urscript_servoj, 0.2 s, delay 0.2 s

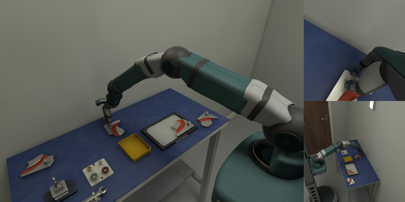R joints -9 66 60 30 26, 753 143 31, -21 23 -95, 94 -20 -26, 1, tips 15 35 124, 16 58 125, 7 44 69. Torso joints 710. Camera 34 472 643, 63 -56 -54, -68 -73 -4
servoj([-0.1639, 1.1564, 1.0497, 0.5171, 0.4579])
rq_move(251)
set_thumb([0.015, 0.035, 0.124])
set_index([0.016, 0.058, 0.125])
set_middle([0.007, 0.044, 0.069])
set_torso([0.710])

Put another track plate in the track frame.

servoj([-0.1529, 1.1379, 1.0173, 0.6031, 0.5598])
rq_move(254)
set_thumb([0.017, 0.054, 0.117])
set_index([0.019, 0.040, 0.117])
set_middle([0.007, 0.044, 0.065])
